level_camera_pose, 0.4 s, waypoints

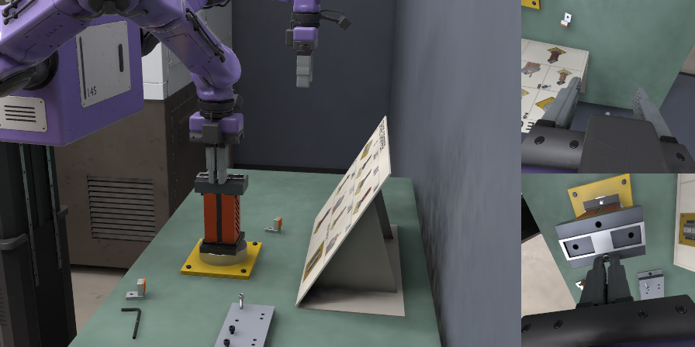R -83 397 1196, 0 100 0, 98 0 -19, 8. L 105 262 1516, -1 100 0, 16 0 99, 72. Base. Camera 593, 0 31 95, 100 0 0
R479599549500600500598500481008 L526566629499600500516500599072 B500500500

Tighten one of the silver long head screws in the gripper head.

R479599549500600500591500458023
